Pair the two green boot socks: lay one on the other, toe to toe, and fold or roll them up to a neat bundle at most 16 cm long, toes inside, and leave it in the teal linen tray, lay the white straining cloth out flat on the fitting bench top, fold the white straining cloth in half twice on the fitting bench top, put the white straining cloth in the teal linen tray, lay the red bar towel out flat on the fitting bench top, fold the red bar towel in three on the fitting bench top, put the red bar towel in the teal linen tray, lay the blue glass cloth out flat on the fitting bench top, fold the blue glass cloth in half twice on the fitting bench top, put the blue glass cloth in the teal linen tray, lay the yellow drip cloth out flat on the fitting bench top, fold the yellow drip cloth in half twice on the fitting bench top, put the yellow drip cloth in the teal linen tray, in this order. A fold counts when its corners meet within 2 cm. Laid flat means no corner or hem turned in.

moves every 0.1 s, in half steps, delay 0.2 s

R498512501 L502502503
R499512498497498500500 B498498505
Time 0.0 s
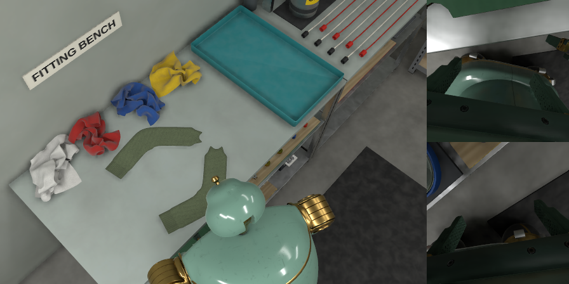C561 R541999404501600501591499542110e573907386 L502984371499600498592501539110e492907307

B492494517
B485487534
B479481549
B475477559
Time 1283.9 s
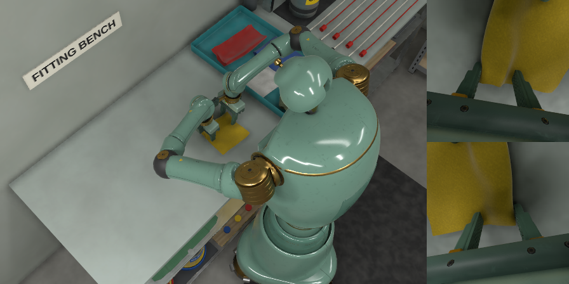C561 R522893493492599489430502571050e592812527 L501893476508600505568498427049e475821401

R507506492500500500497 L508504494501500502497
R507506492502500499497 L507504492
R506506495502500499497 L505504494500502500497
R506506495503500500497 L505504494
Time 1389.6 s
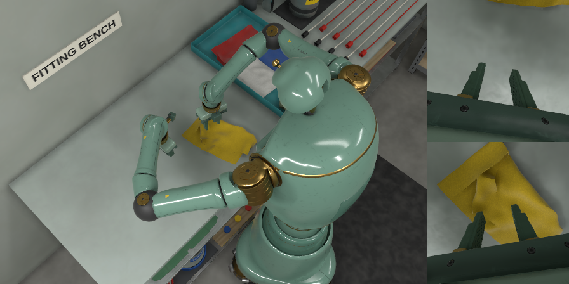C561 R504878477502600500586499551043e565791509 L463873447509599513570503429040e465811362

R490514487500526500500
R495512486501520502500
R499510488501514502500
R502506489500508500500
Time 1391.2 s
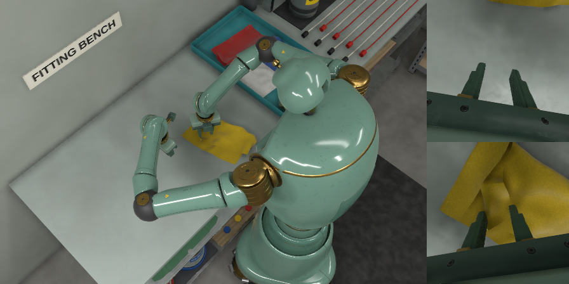C561 R498891475500600499597500525036e560800502 L463874447509599513570503429040e465811362

R510500487500496500503
hold
R509498486500496500497
hold
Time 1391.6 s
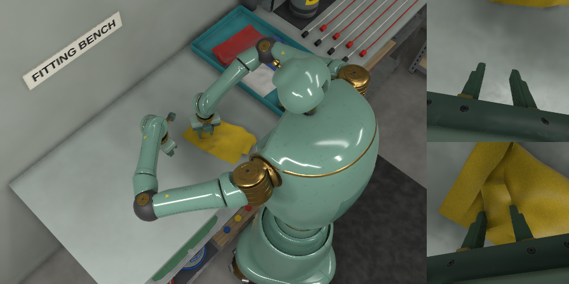C561 R498892476500600499597500525039e560800502 L463873447509599513570503429040e465811362

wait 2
R510500487
R512502486
R512504486500498500503
R509504486
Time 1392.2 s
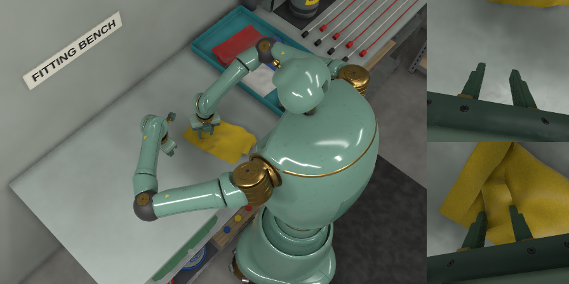C561 R498892476500600500597500525036e560800502 L463873447509599513570503429040e465811362

R509504486499496498497
hold
R512502486
R512504486500496500497
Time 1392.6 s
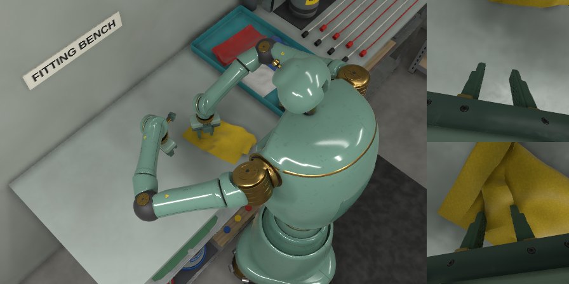C561 R498893476500600499597500525037e560801502 L463873447509599513570503429040e465811362

R511504484
R511504484
hold
hold
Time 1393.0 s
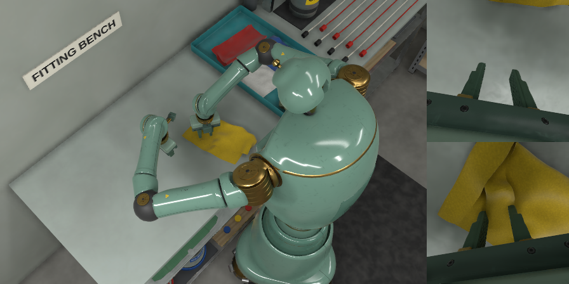C561 R498893476500600499597500525033e560802502 L463873447509599513570503429040e465811362

hold
R512504483500496500505
R512504483500496500497
R511504484
R510504483497496500497
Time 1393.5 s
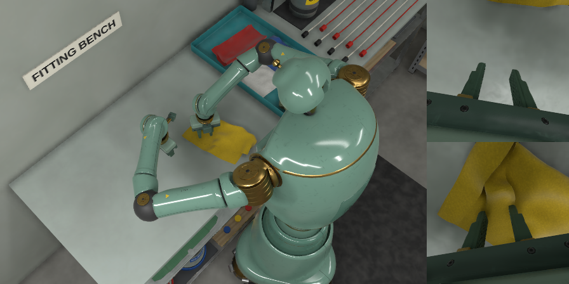C561 R498893476500600500597500525037e560802502 L463873447509599513570503429040e465811362

hold
R510504483500496500497
R508502481
R508504481500494500497
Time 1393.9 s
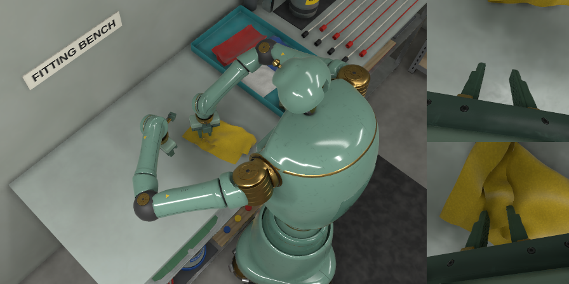C561 R497893476500600499597500525026e560802502 L463873447509599513570503429040e465811362

R508504481
R508504481499496498497
R508502481
R510504480498494501497
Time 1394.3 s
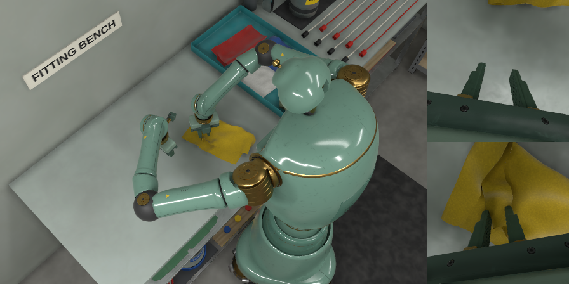C561 R497893476500600500597500525021e560802501 L463873447509599513570503429040e465811362

R512504479498494501500
R512504479499494498497
R509504478
R509504478499496498497
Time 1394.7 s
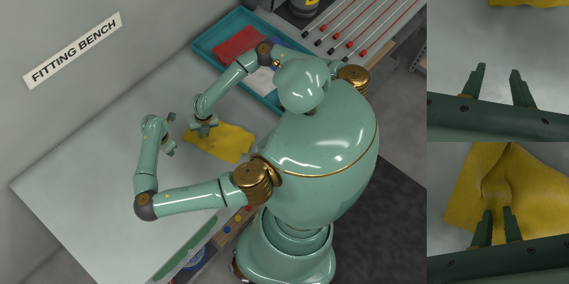C561 R496893475500600499597500525016e559802501 L463873447509599513570503429040e465811362

R510504477
R512504476498494501497
hold
R512504476499494498497
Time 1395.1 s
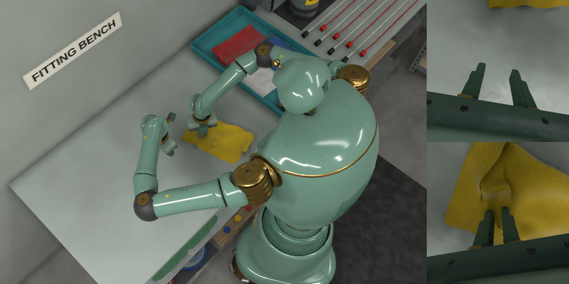C561 R495893475501600500597500524012e559803500 L463873447509599513570503429040e465811362

R512504476499494498500
R515504476497494500497
hold
R516504478499494498497
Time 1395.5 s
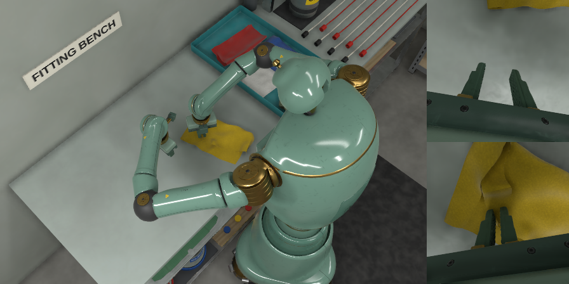C561 R494893475500600500597500525003e558803499 L463873447509599513570503429040e465811362

hold
hold
R516494478
R516486478497494500508
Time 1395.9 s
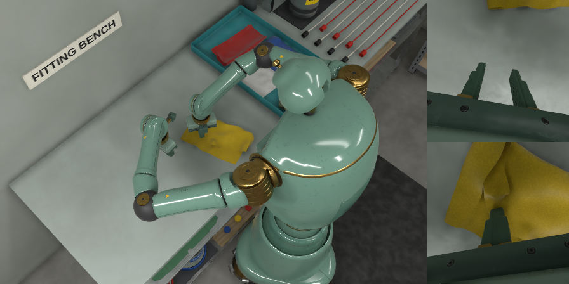C561 R494893475500600499597500525000e558803499 L463873447509599513570503429040e465811362

R513472478
R513462480500492500520
R517456482500488500500
R521456484499484498516
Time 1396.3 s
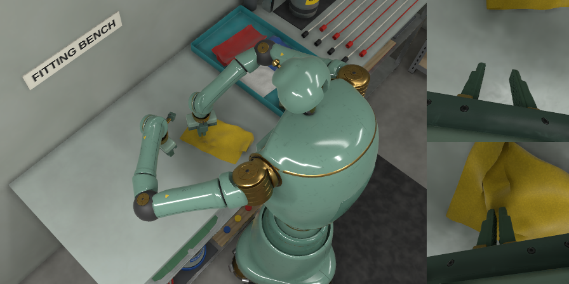C561 R494889475500600499597500525020e559801500 L463873447509599513570503429040e465811362

R522458489499484498500
R523464490499484498508
R522474489499486498500
R519482488502488499500
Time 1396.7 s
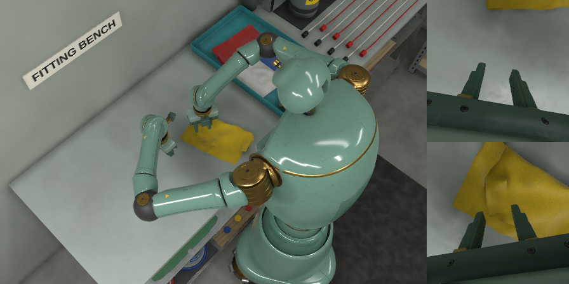C561 R496880476500600499595501532050e560795503 L463873447509599513570503429040e465811362

hold
R512498486
hold
hold
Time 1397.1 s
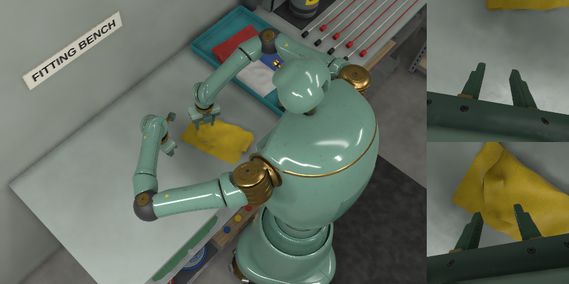C561 R497877476500600500593500537050e562792505 L463873447509599513570503429040e465811362

R510500490500492500500
R510500490500484500500
R510502490499476498500
R509504488499468498500
